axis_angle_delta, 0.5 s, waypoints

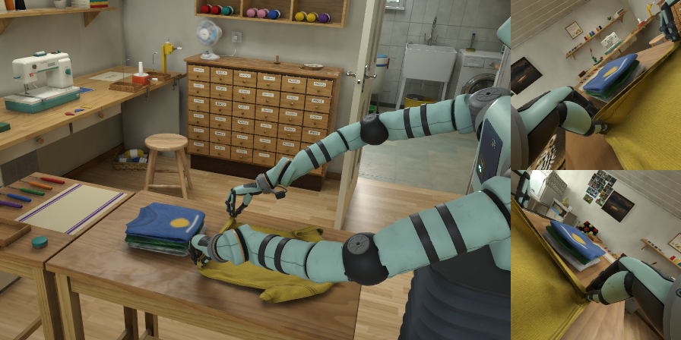R 701 -123 39, 28 26 -93, 91 25 34, 0, tips 8 32 105, 16 39 104, 2 44 106. L 699 132 39, 28 -26 -92, -91 24 -34, 0, tips 13 -30 105, 19 -41 105, 6 -40 107. Base. Camera 326 972 689, 25 -88 -40, -95 -30 5

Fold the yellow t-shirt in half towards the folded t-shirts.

right position: 1.3 0.0 -2.1; rotation: -0.01 -1.00 -0.01 1.1; thumb: 0.6 1.9 -0.7; index: -0.1 -1.1 -0.5; middle: 0.1 -0.8 -0.4
left position: 1.4 0.0 -2.0; rotation: -0.08 -0.94 0.32 1.3; thumb: 0.1 -1.9 -0.7; index: -0.3 1.0 -0.5; middle: -0.2 0.7 -0.5
base: 0.0 0.0 0.0
